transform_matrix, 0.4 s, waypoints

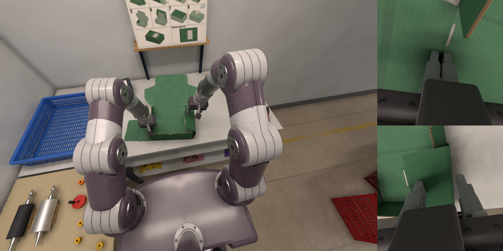R 481 -136 134, 23 17 -96, -10 -98 -20, 51. L 501 122 18, 21 -3 -98, -2 -100 2, 7. Base. Head -11 57. Camera 10 -14 750, 53 -11 -84, -20 -98 0
right matrix: 0.968 -0.096 0.234 0.481 -0.138 -0.976 0.170 -0.136 0.212 -0.197 -0.957 0.134; gripper: 0.051
left matrix: 0.977 -0.025 0.210 0.501 -0.020 -0.999 -0.026 0.122 0.210 0.021 -0.977 0.018; gripper: 0.007
base: 0.000 0.000 0.000
head: -0.199 0.999

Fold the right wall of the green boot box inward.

right matrix: 0.972 -0.127 0.198 0.528 -0.146 -0.986 0.083 -0.152 0.184 -0.109 -0.977 0.164; gripper: 0.043
left matrix: 0.976 -0.034 0.214 0.502 -0.031 -0.999 -0.017 0.122 0.215 0.010 -0.977 0.025; gripper: 0.038
